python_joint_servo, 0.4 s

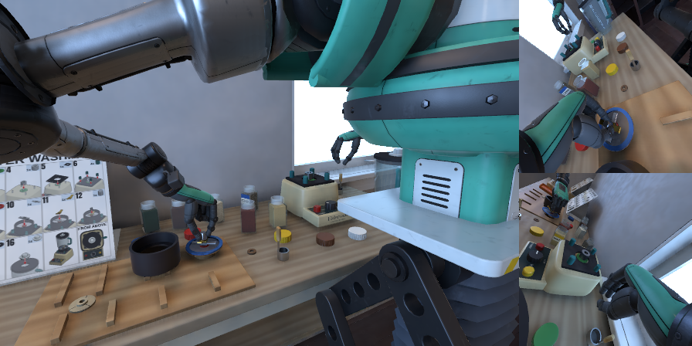R joints -61 139 14 78 -148 -45 -119, 539 -271 150, 12 24 -96, 42 87 26, 10, tips 15 35 124, 21 59 125, 4 60 125, -12 60 122, -27 62 109. L joints 12 75 -34 106 103 -51 -65, 369 290 55, 0 1 -100, -29 96 1, 2, tips 15 -35 124, 16 -59 125, 7 -45 63, -10 -42 56, -22 -41 51. Torso joints 335. Base. Camera -214 372 343, 90 -36 -24, -38 -92 -3
right.servo_j([-1.056, 2.430, 0.243, 1.356, -2.586, -0.789, -2.078])
right.gripper.move(0.010)
right.move_thumb(0.015, 0.035, 0.124)
right.move_index(0.021, 0.059, 0.125)
right.move_middle(0.004, 0.060, 0.125)
right.move_ring(-0.012, 0.060, 0.122)
right.move_little(-0.027, 0.062, 0.109)
left.servo_j([0.213, 1.308, -0.595, 1.847, 1.796, -0.889, -1.139])
left.gripper.move(0.002)
left.move_thumb(0.015, -0.035, 0.124)
left.move_index(0.016, -0.059, 0.125)
left.move_middle(0.007, -0.045, 0.063)
left.move_ring(-0.010, -0.042, 0.056)
left.move_little(-0.022, -0.041, 0.051)
torso.move(0.335)
base.move(0.000, 0.000, 0.000)

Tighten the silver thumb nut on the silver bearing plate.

right.move_middle(0.004, 0.059, 0.125)
right.move_little(-0.027, 0.061, 0.109)
left.servo_j([0.375, 1.139, -0.631, 1.684, 1.785, -1.274, -1.506])
left.gripper.move(0.000)
left.move_thumb(0.016, -0.052, 0.117)
left.move_index(0.018, -0.043, 0.118)
left.move_ring(-0.011, -0.042, 0.056)
left.move_little(-0.021, -0.041, 0.051)
